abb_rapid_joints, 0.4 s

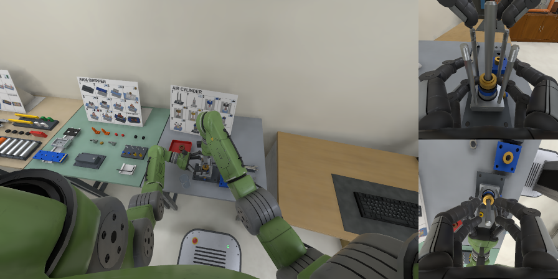R joints -34 -3 67 44 127 139 -29, 462 63 183, 0 0 -100, -98 -18 0, 22, tips 18 -19 147, 18 19 147, -18 20 147, -18 -20 147. L joints 19 1 27 46 117 -130 26, 459 84 97, 0 -97 -26, -100 0 0, 73, tips 18 44 147, 18 -44 147, -18 -22 146, -18 22 147. Torso joints 814. Base. Camera 106 12 831, 58 8 -81, 14 -99 0
T_ROB_R: MoveAbsJ [-34.3,-3.1,67.5,44.3,127.1,138.7,-28.9], vmax, fine, tool0;
T_ROB_R: g_MoveTo 22.5;
T_ROB_R: Set_thumb [18.4,-19.5,146.6];
T_ROB_R: Set_index [18.4,19.0,146.9];
T_ROB_R: Set_middle [-18.4,19.9,146.8];
T_ROB_R: Set_ring [-18.4,-19.8,146.7];
T_ROB_L: MoveAbsJ [18.7,1.1,26.9,46.4,116.8,-129.7,26.3], vmax, fine, tool0;
T_ROB_L: g_MoveTo 72.6;
T_ROB_L: Set_thumb [18.4,44.3,146.5];
T_ROB_L: Set_index [18.4,-44.3,146.6];
T_ROB_L: Set_middle [-18.4,-21.9,146.3];
T_ROB_L: Set_ring [-18.4,22.0,146.5];
Set_torso [814.2];
Set_base [0.0,0.0,0.0];

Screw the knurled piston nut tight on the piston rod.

T_ROB_R: MoveAbsJ [-35.8,-2.7,60.7,54.1,121.3,146.0,12.3], vmax, fine, tool0;
T_ROB_R: Set_thumb [18.4,-19.3,147.0];
T_ROB_R: Set_index [18.4,19.3,147.0];
T_ROB_R: Set_middle [-18.4,20.8,147.1];
T_ROB_R: Set_ring [-18.4,-19.4,146.6];
T_ROB_L: MoveAbsJ [18.8,1.1,26.9,46.4,116.8,-129.7,26.4], vmax, fine, tool0;
T_ROB_L: g_MoveTo 73.0;
T_ROB_L: Set_thumb [18.4,44.5,146.5];
T_ROB_L: Set_index [18.4,-44.6,146.6];
T_ROB_L: Set_middle [-18.4,-14.9,144.7];
T_ROB_L: Set_ring [-18.4,14.0,144.5];
